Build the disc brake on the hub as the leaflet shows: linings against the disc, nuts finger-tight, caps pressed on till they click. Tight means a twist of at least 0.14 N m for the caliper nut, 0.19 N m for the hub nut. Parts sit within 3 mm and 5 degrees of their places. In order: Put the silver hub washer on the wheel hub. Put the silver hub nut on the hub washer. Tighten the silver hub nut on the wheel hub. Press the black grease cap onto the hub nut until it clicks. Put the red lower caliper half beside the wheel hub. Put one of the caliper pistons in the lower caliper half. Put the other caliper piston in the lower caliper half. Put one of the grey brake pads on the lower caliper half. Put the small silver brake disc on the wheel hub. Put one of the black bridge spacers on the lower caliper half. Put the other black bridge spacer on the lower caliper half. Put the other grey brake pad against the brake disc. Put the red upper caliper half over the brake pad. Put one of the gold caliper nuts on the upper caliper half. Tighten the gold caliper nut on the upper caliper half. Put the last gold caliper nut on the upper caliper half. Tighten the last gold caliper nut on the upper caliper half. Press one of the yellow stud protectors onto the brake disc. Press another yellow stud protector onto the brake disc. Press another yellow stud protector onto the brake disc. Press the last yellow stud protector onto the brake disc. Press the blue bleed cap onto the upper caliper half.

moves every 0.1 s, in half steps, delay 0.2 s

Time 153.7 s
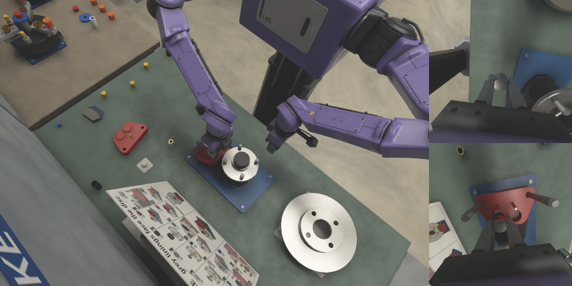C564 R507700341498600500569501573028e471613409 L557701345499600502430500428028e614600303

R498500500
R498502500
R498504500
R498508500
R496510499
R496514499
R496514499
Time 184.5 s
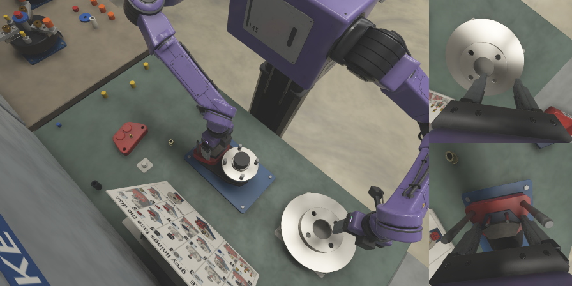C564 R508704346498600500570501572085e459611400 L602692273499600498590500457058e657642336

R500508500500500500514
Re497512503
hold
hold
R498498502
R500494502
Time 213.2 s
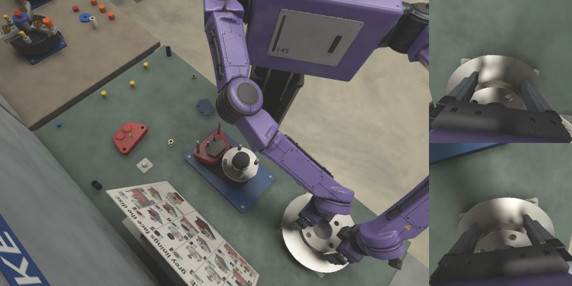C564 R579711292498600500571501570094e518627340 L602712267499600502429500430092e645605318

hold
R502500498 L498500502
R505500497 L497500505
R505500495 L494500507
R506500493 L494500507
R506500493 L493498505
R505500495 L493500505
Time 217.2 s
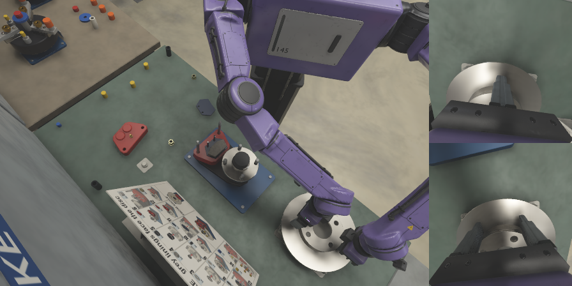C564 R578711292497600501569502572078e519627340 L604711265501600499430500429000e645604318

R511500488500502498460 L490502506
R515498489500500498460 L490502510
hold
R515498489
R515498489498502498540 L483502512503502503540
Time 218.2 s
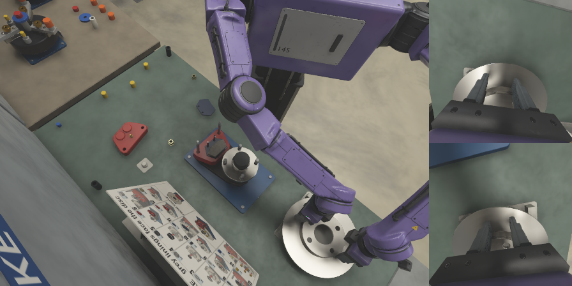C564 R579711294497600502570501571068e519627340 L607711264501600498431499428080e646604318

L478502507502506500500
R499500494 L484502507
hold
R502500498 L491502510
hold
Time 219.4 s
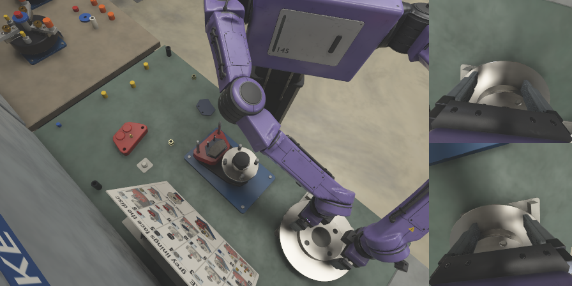C564 R579711291497600500571502570094e519627340 L605711264500600499431499427094e645604318

R492500480495502495500 L480504489507506506500
R492502480 L482504488
R494502482497502497500 L486502489503504503500
R497500485 L487500493
R501500488 L489500495
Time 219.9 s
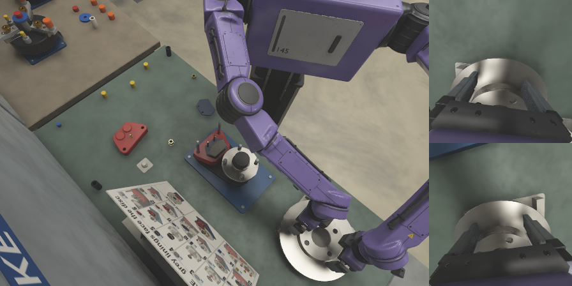C564 R577711287500600498572501569094e519627340 L601712262498600503429500430094e643608317

R500500492
R499500494 L492500498
R499500496
hold
hold
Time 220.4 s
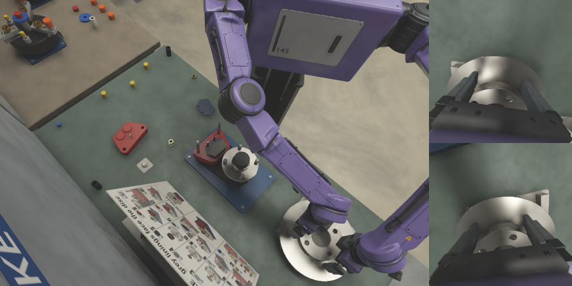C564 R577711286500600498572501569094e520628340 L599712261497600503429500430094e641609317

hold
L497500503
R500500498 L497500505
L494500507
R503500497 L494500507
R505500497 L492500506
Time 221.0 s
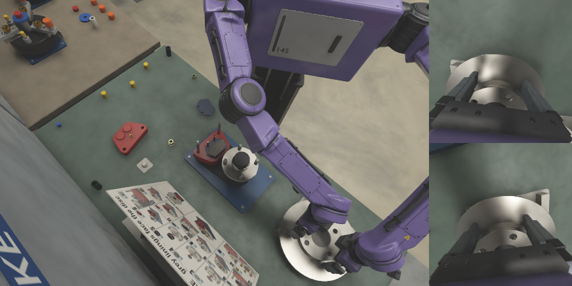C564 R577711285500600498572501569094e520628340 L599712262497600503429500430094e641608317

R505500495 L492502506
R505500495 L492502506
R506500493 L490502510
R508500492
L487502511503500503500
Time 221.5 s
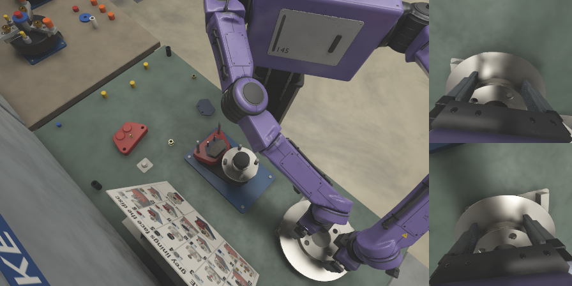C564 R578711285500600498572501569094e522628341 L598712262498600502429500430094e641608317

R509500490497502497500 L487502513
hold
R510500490 L485502513
hold
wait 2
R509498490 L485500513
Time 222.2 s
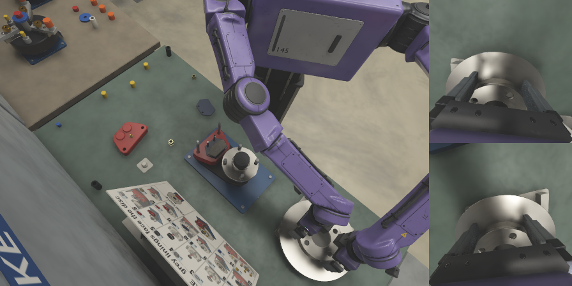C564 R578711285499600499572501569094e523628341 L598712262498600502429500430094e641607317

L485498513
R509496490 L485496513
R509492490 L485494513
R509488490 L484490515
R509484490 L484486515
R509482490 L484484515
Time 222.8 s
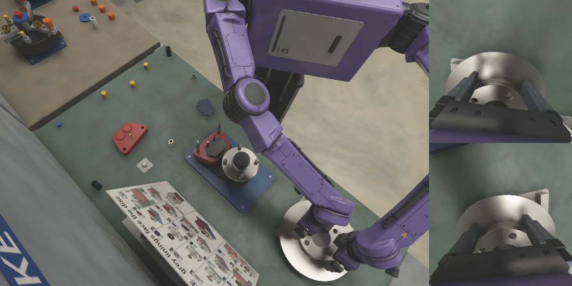C564 R578711285499600499572501569094e522628341 L598712262498600502429500430094e641607317

R509480490 L484480515
R508478492
L484478517
R508476494
hold
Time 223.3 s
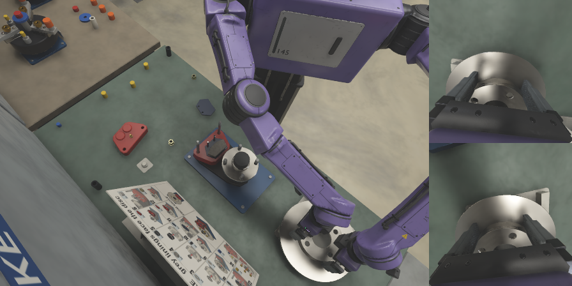C564 R578711285499600500572501570094e522628341 L599711262499600502429500429094e641606317

R508480494
hold
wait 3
L483484519
R508480492
L481482520
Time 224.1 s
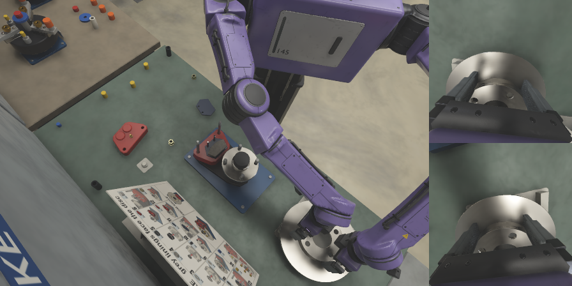C564 R578710285499600500572501570094e522627340 L599711262499600502429501429094e641606317

R510478492 L481480520
hold
R510476492 L479480520
L479480520
R508476492 L479480522
L479480522
R510478492
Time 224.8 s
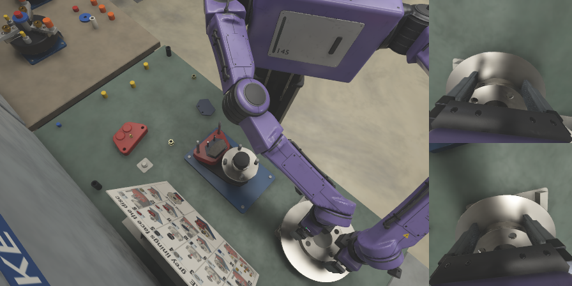C564 R578710284499600500572501570094e522627340 L599710262499600501429501429094e641605317

R510478490
L477482521
hold
hold
R508478492
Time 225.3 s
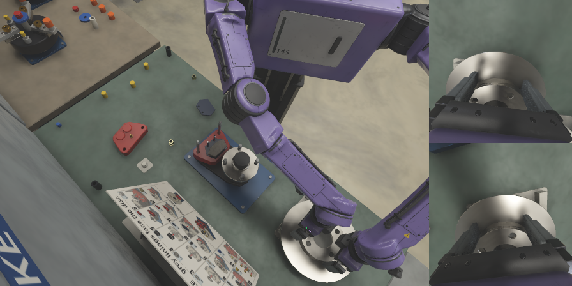C564 R578709284499600500571501570094e522627340 L599710262500600501429501429094e641605317

R508478494 L474484525
R507478495e494498499 L473482527
R507478497 L471482528
R504476499 L470480530
R502474502495506495500 L469478530
R499472504 L466478531505504505500
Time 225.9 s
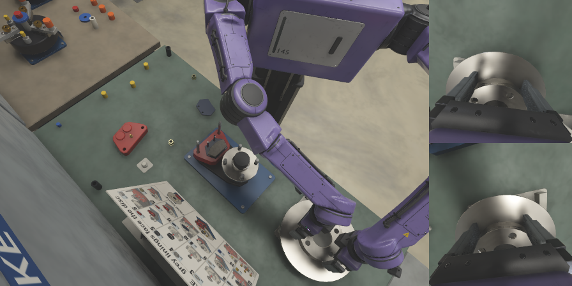C564 R577709285499600500572501570094e520627340 L598709262500600501429501429094e641604317

R499472506 L464478531
R497472505495506497500 L464478533505504507500
R497470505495506497500 L464478533e506492501
R499472504 L466478531e506492501
R500472502 L469478530503504505500e504492501
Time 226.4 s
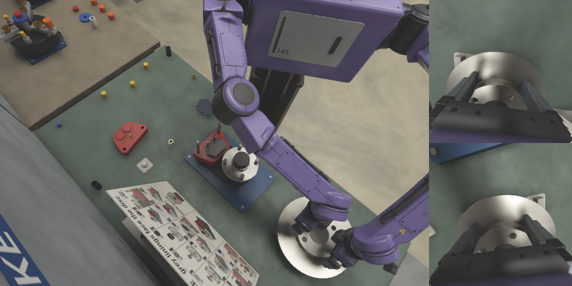C564 R575708288499600500573501568094e515624339 L595708265499600502428501431094e640603317

R502474500495504495500 L471478528
R502474500 L471480526
R504476499495504495500 L474480525
L476482523
hold
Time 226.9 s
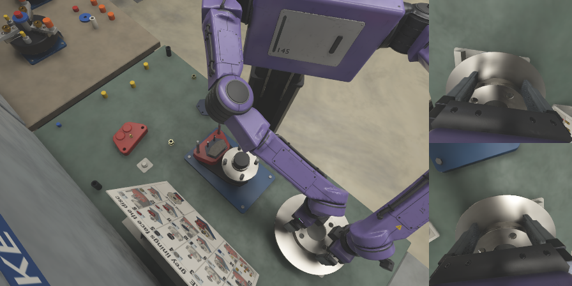C564 R573706290499600500574501568094e511622338 L593707266500600502427501431094e640602317

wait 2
R508478492 L479482520
R508476494 L477480521
R507472495 L474476523
R507470497495504497500 L474474525505502507500
R504464501 L471470526
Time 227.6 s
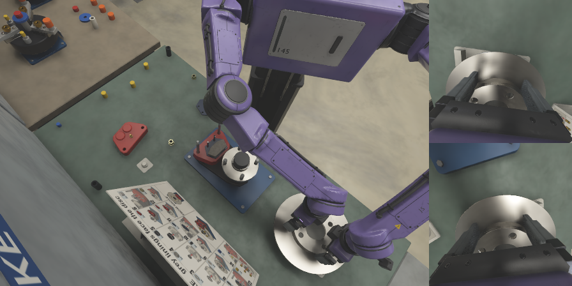C564 R572706290499600500574501568094e510622338 L593706267500600501427501432094e640601317

R502462502495506495500 L469466530505504507500
R499458504e476480497 L466462531
R497456505e472480498 L464460531
R495454505e472478498 L464458533503502505500
R496454507495504497500e473474500 L464458533
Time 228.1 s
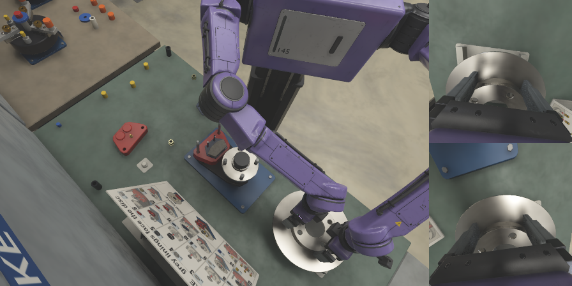C564 R571703292499600500575501566094e506619338 L591703269500600502426501433094e640599318

R496454507495506497500 L464458533505504505500
R496452507 L464458531
R494452507 L464458531
R494454507495504497500 L464458533503502505500
R494454507 L464458533503502505500
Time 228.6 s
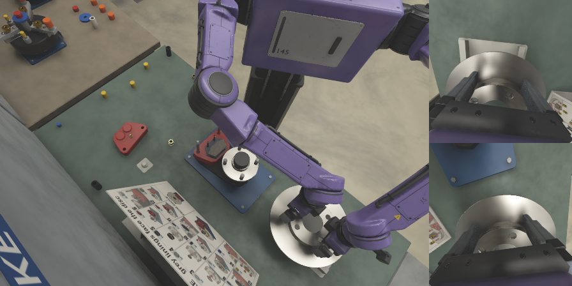C564 R568698295499600500576501565094e501615338 L587698271500600502425501434094e640595318

R494454507493504494500 L466458533
R497452505493504494500 L466458531505502507500
R497452505 L466458531505504507500
R497452505495504497500 L466458531
R497454505495504497500e478478505 L464456533
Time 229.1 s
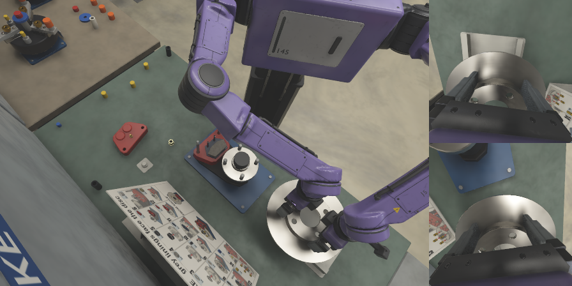C564 R565692298499600500577501564094e496610338 L584693274500600502424501435094e639591319

R496456507e478480505 L464456533503502505500
R497456505493504496500e478480505 L464454533503502505500
R495456505 L464456533
R495456505495504497500 L463456535505502505500
R497456505 L463456535505502505500
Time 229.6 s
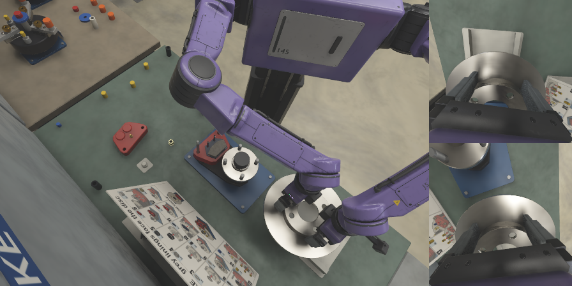C564 R562687301499600500578501562094e491606340 L580687276500600501422501437094e638587320

R497456505495504497500 L465456535
R497456505 L463456535505502507500
R497456505495504497500 L463458537
R494458507495504497500 L460460538505504505500
R494462509495504497500 L460464538
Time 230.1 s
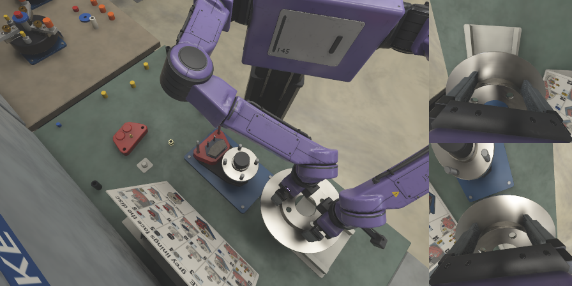C564 R559682304499600500579501561094e487602341 L577682279500600501421501438094e637583322

R491464510495504497500 L458466540
R491468510493504496500e477488511 L458470540505502507500
R491470512493504496500 L456474541505504507500
R491474512495504497500 L456476541
R491474512495504497500 L456476541
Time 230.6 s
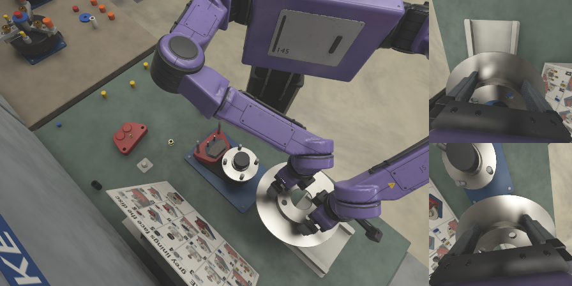C564 R555678308499600500581501559094e482599343 L573678283500600501420501440094e635581323

R491476510 L458478540505502505500
R494478507 L460480538
R497478503495502497500 L465480535
R502480500493502496500 L469480530
L473482527506500508500
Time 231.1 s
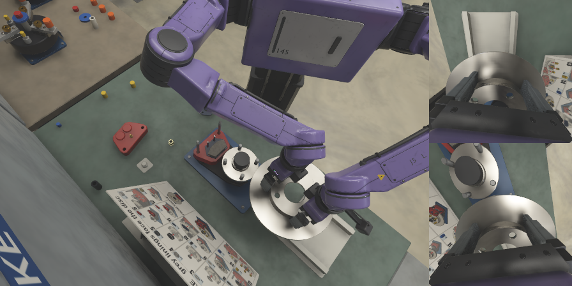C564 R551677312499600500582501557094e478597345 L568677286500600501418501442094e632580323

R510480494
hold
R510480490 L481482522505498505500
hold
hold
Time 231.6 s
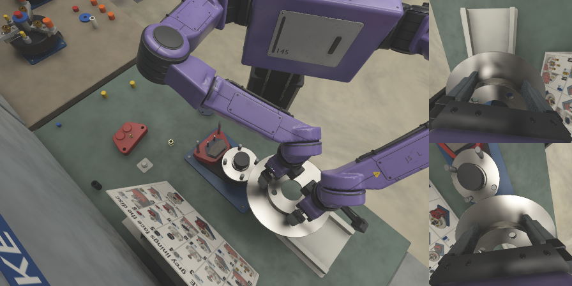C564 R550677314499600500583501556094e477597346 L567677287500600502418501443094e631580323

hold
hold
R510482492 L480482524
R507482495 L478484526
R502482498 L473484529505500505500
R499480504495502497500 L468482532
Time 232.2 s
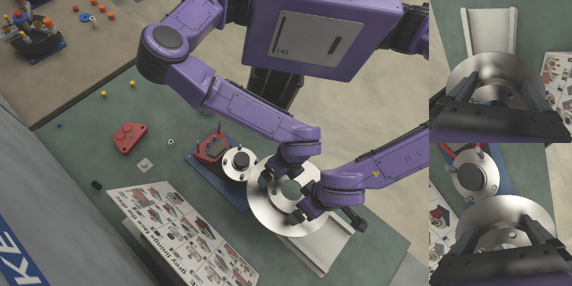C564 R550677314499600500583501556094e477597346 L566677288500600501418501443094e631580323

R494480507 L465482535
R492482508495502497500 L460482538505502505500e492500498
R490482510493502496500e476496513 L458482540
R489482512493504496500e476498513 L458484540505502507500
R489482512 L460484542
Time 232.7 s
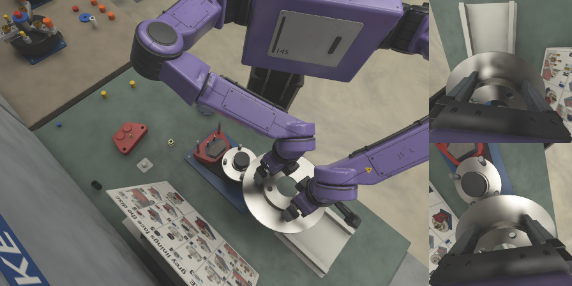C564 R546677317499600500584501554094e473596348 L563677290501600501417501444094e629580323

R489482512 L458484542505502507500
R489482514495502497500 L458484542
R489482512495502497500 L458484542505502505500
R489482512495504497500 L458486542
R489482512 L458486542505502505500
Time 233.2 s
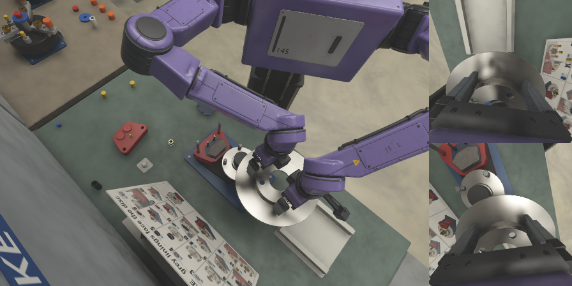C564 R542677322499600500585501552094e468596351 L557678295500600501416501446094e625580323

R489482512 L460486542
R489482512493502496500 L459486544505502505500
R489482512493502496500 L459486544
R489480512492502498500e477498519 L457486543
R489482512494502499500 L458486542505500505500
